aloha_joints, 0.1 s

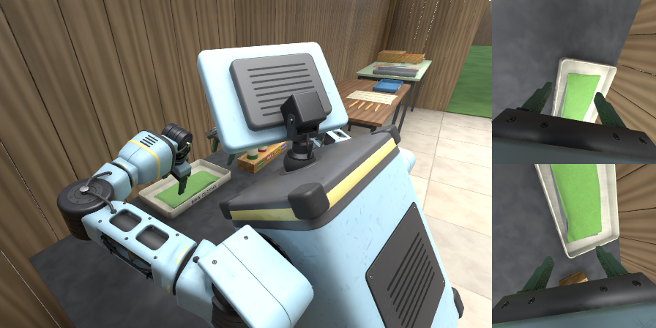R joints 128 34 -82 94 79 -88 -36, 614 -155 149, 35 5 -94, 93 9 35, 80. L joints 135 25 -91 95 -99 88 -13, 590 92 148, 36 4 -93, 93 10 36, 80. Torso joints 322. Base. Camera -115 407 646, 62 -60 -51, -70 -71 -3
[2.356, 0.428, -1.592, 1.658, -1.727, 1.539, -0.229, 0.73, 2.228, 0.593, -1.426, 1.642, 1.372, -1.539, -0.626, 0.73, 0.322, 0.000, 0.000, 0.000]

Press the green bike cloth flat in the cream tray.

done
